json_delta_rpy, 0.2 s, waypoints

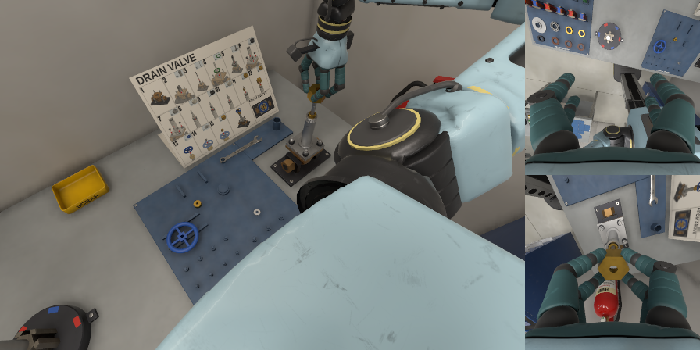R 281 -510 288, 0 0 -100, 89 -45 0, 17, tips 19 -15 130, 19 19 130, -19 18 131, -19 -16 130. L 394 239 580, 0 0 -100, 0 -100 0, 100, tips 19 58 131, 19 -58 131, -19 -58 131, -19 58 131. Base. Head -52 58. Camera 94 -56 669, 33 -42 -85, -79 -61 0

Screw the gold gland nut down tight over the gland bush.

{"right": {"position": {"x": -0.4, "y": 0.7, "z": -47.2}, "grip": 0.02, "thumb": {"thumb_x": -0.7, "thumb_y": 13.3, "thumb_z": -5.2}, "index": {"index_x": 1.0, "index_y": -22.8, "index_z": -10.0}, "middle": {"middle_x": 0.0, "middle_y": -23.0, "middle_z": -10.6}, "ring": {"ring_x": 1.0, "ring_y": 21.1, "ring_z": -9.1}}, "left": {"position": {"x": 0.3, "y": 0.4, "z": -0.1}, "thumb": {"thumb_x": 0.0, "thumb_y": 0.2, "thumb_z": -0.1}, "index": {"index_x": 0.0, "index_y": 0.4, "index_z": -0.1}, "middle": {"middle_x": 0.0, "middle_y": 0.4, "middle_z": -0.1}, "ring": {"ring_x": 0.0, "ring_y": -0.4, "ring_z": -0.1}}, "base": {"forward": 0.4, "left": 0.0, "turn_left": 0.0}, "head": {"pan": 0.6, "tilt": -0.2}}
